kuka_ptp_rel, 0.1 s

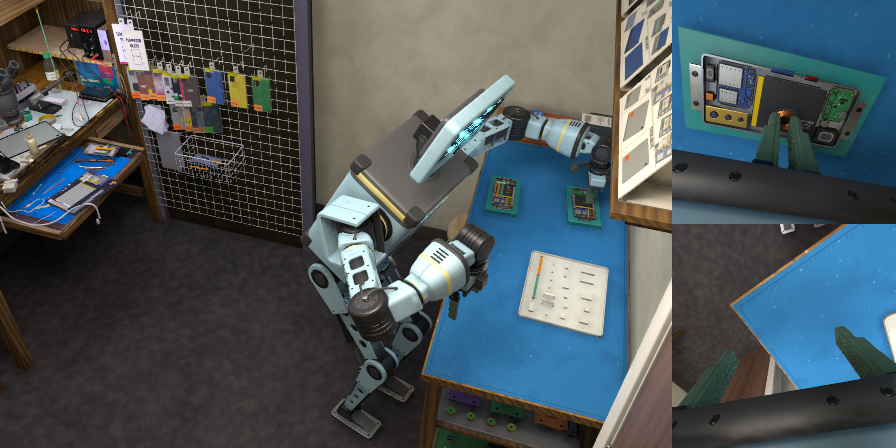R joints 129 51 -77 124 -71 103 -104, 389 -212 1057, 0 0 -100, 0 100 0, 110. L joints 92 83 -67 79 87 -88 20, 433 635 893, 0 0 -100, -41 91 0, 10. Torso joints 399. Base. Camera 850 -1358 2329, -47 60 -65, 79 61 0

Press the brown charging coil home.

L: GRIP(10.0)
